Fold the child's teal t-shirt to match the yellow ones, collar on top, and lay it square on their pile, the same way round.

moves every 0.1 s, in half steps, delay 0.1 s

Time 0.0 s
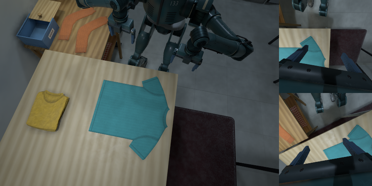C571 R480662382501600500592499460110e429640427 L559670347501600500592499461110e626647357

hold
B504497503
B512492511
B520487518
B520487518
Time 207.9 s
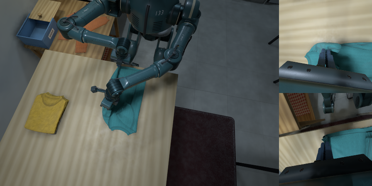C571 R471709368479598505596521482003e410653388 L458700299469594491537521590004e540650344

hold
R500500500502500501500
L500500500
hold
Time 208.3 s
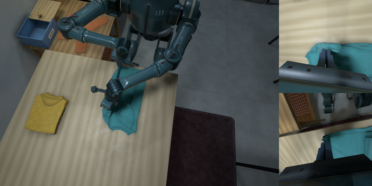C571 R472709368479598505596521482003e411652387 L458700299468594491537521590004e540650344

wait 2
L501498498498502499500
hold
R500498500 L500496494496504499500
R501498502 L501494490494506498500
R501496502499500502500 L502490486492508498500
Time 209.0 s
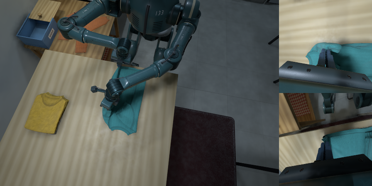C571 R472709368479598506596521482003e411652387 L458699299469594490539522589004e539650344

L503490482490508497500
R501498502499500502500e501490498 L505490481488510497500
R501498502e505484497 L508490479489512495500
R503498503499500502500e505478497 L509492482487512495500
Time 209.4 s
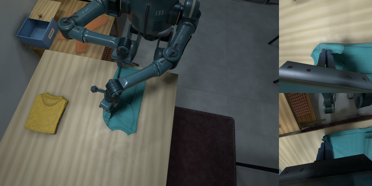C571 R472708369478597505596522482003e411651387 L458697295470594485545527585004e539648344

L510496484486512496500
R504498501501500502500 L512496487488512497500
R504498499501500504500 L515498490493510496500
R507502498500500506500 L518504494495508495500
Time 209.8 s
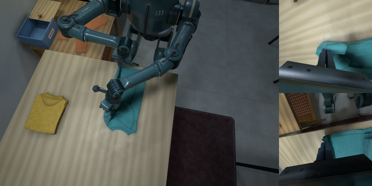C571 R472708369477597505596523482003e412649386 L461696292471594480553533578004e540648344

R509502498500500506500e521490485 L524508494497506495500
R513504499502500507500 L527510493499504496500
R515504498502500507500 L527514493499504496500
R515506498500500506500 L529518493499504496500
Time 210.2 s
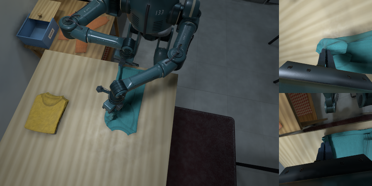C571 R474708369473596506594528482003e416647383 L465697290473594479558533575004e544647342

R515506498500500506500e527486484 L529518493499504496500
R515506498502500507500 L526518494499506496500
R516506496502500507500e531482483 L524518496499506496500
R514506495502500507500 L524520496499504496500
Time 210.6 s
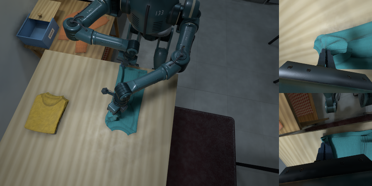C571 R478710368468594507593533482003e422646380 L471701289476595479561532572004e549649340

R514508495500500508500 L521524497499504496500
R513510497500500508500e531496485 L521528497499504496500
R515512498502500509500e533488486 L519528499499504496500
R513512497502500507500 L517528498499504496500
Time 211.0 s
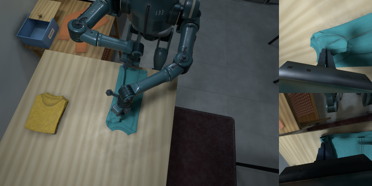C571 R481712367462592507591539483003e430643376 L476707289478595479565530570004e554652339

R511512497502500507500e532490488 L515528500499506496500
R509512498500500506500 L513528499499504496500
R509512496500500506500 L511526499499504496500
R507512498501500504500 L508522500
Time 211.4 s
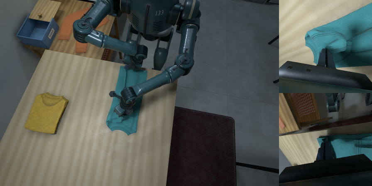C571 R483714367458590509589543483003e435642374 L479712288480596479568529568004e555653338

R505510497 L506518502501502498500
R502508499499500502500 L504514501
R502508501501500502500 L500512500
R500506500501500502500 L500508500
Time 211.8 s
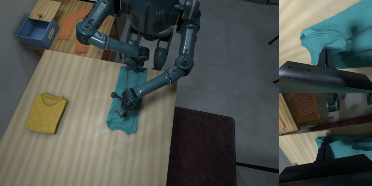C571 R484716366456589509588545483003e438643373 L480716289482596480569527567004e555655338

R500504500 L500506500
L500502500498502499500
hold
L500498500500500500500
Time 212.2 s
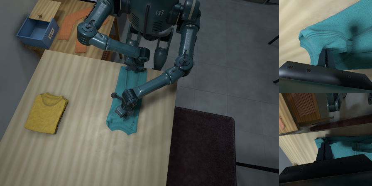C571 R484717366455589509587546483003e438644372 L480717289482596479570528566004e555656338

hold
R500500500500500500533 L500500500500500500532
R496496501 L495498497
R491492502 L492494492
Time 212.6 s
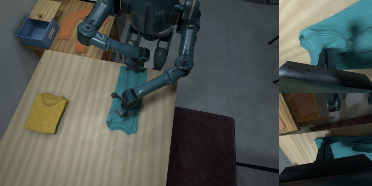C571 R484717366455589509587546483007e438644372 L480717289482596479570528566006e555656338

R487488503 L490492491
R489488503 L489492493
R494490500 L493492496
R498492499 L499492498
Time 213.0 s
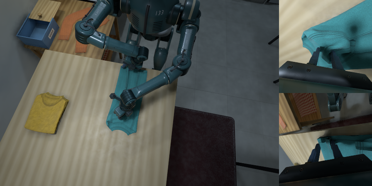C571 R482715367455589509587546483036e436643373 L479716287482596479570528566036e552655339

L500494500
R502498499
R504496499500502500500 L499498502502498501500
R506494500 L499496502502496501500
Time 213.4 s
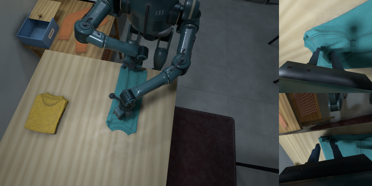C571 R482714367455589509587546483036e436642373 L478714287482596479570528566036e552655339

R506494500499504498500 L501494502502496501500
R507492498499504498500 L501492502502496501500
R509490498499506498500 L501490502501494502500
R509488498499506498500 L501488502503494503500
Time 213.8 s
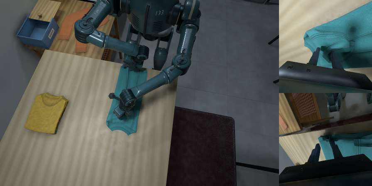C571 R483713366456589510587545481036e436641373 L478713287482596480568527568036e552654339

R509488498499506498500 L503486503503494503500
R507486498499508498500 L504486501503492503500
R506486500499508498500 L503486503503492503500
R502484499497510497500 L501486502506490502500
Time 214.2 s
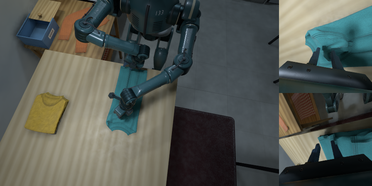C571 R485710366458590511587543476036e437640373 L479711288481596481564527572036e553653339

R501484498497514495500 L501486502506490502500
R500486500496518493500 L501488502505490503500
R496486499494524490500 L504490501505488505500
R490486497493532488500 L504492499507486506500
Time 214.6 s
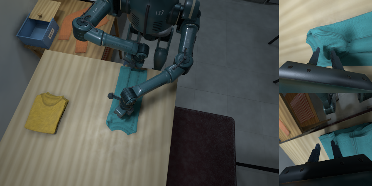C571 R485707366462592513586540467036e434639375 L479708288480597483558525577036e554652339

R485486494493534486500 L504492499509482506500
R484488492493534486500 L507494498511476507500
R482488491493534486500 L509494498513474507500
R482490491491534485500 L511494497513474507500
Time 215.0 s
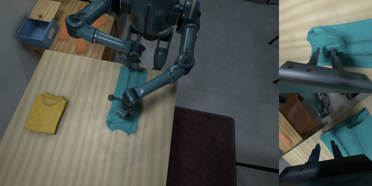C571 R483704364475595516579530446036e426639379 L480706288477596486546523586036e555652338

R482494491491534487500e460496527 L511494497512476509500
R484498490493534488500 L512496495512476509500
R486500490493534488500 L514496495512476509500
R486502490493532488500 L514496495513476507500
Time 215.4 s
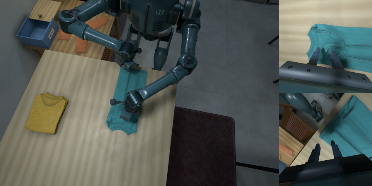C571 R479702362488598515565519426036e417638384 L483705287473596490528517594036e558652338

R487502488493532488500 L514494495513476507500
R487502488493530488500 L516496494511476507500
R487504488493530488500 L517498492510476509500
R488504489495528488500 L514498493510478509500
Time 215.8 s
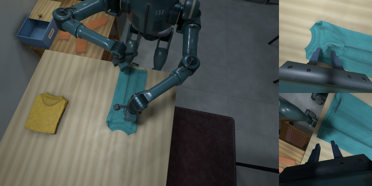C571 R476702360500599511547509412036e410640390 L486704286470595494510510599036e561652337

R491504487494524490500 L514498493509482506500
R491506487494522492500 L512498495507484504500
R492506492496518493500 L512498495507486504500
R493504494498516493500 L512500495507488504500
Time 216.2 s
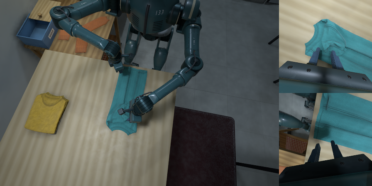C571 R473703357509599506530503405036e405643394 L488703285466594495495504600036e565653337

R496502493497512495500 L510500494505490503500
R496504493497510497500 L505500495503492503500
R497504497499506498500 L503500497
R498502499499504498500 L502500499502498501500
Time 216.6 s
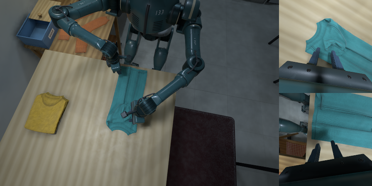C571 R472704356513599503521500402036e403644396 L490703284463593496488500599036e567653337

L502500501500498500500
L500500500
hold
hold
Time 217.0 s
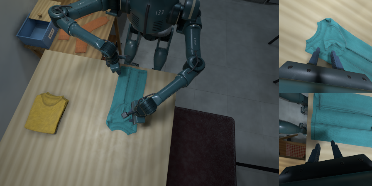C571 R472704356515599502519499402036e402644397 L491703284463593496486499599036e567654337

L495500503
L488500505
L479502509500502500500
L473504509501502498500
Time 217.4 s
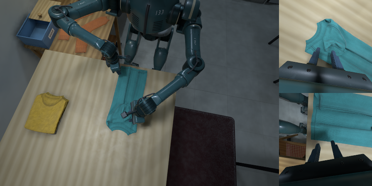C571 R472704356514599502519499402036e402644397 L490703284463593496486499599036e566654337

L467508514501502498500
L467510516501502498500
L467512516501504498500
L467512516
